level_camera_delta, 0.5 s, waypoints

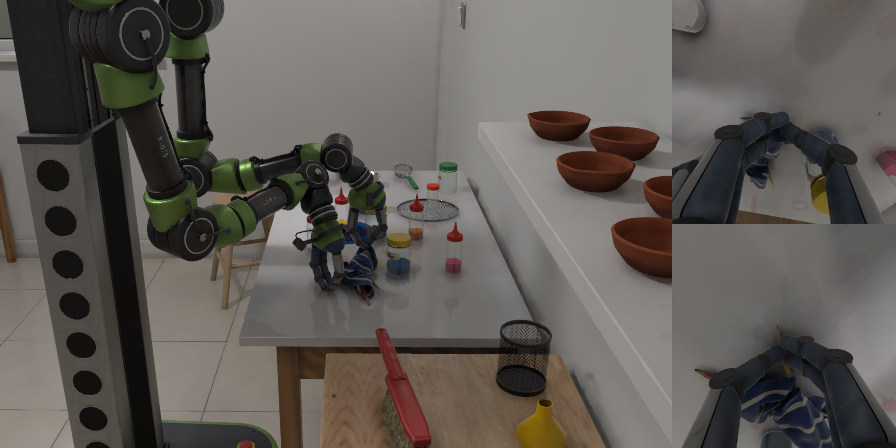R -23 712 1422, 0 100 -1, -62 1 79, 0, tips 0 -8 144, 12 4 145, -12 8 146. L 67 673 1558, 0 100 -9, 98 2 18, 0, tips 0 4 142, 12 -3 144, -12 -6 145. Base. Camera 728, 0 37 93, 100 1 0

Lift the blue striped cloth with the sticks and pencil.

R499503500500500500500t500502499i500499500m500497499 L500500500t500495498i500503499m500507497 B500500500
